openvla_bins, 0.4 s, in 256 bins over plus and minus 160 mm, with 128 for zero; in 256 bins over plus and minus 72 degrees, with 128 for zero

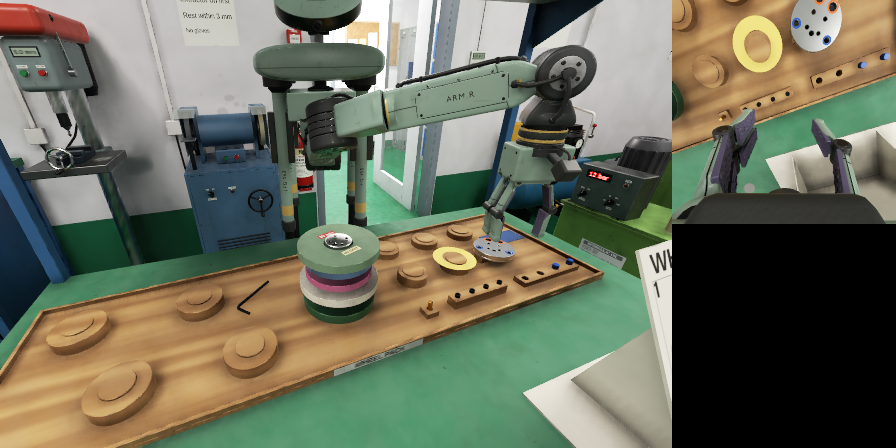R 319 7 538, 2 90 45, 100 -2 0, 71. Base. Camera 418, -1 -89 -45

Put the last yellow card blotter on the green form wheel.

112 139 176 128 175 150 221 128 128 128
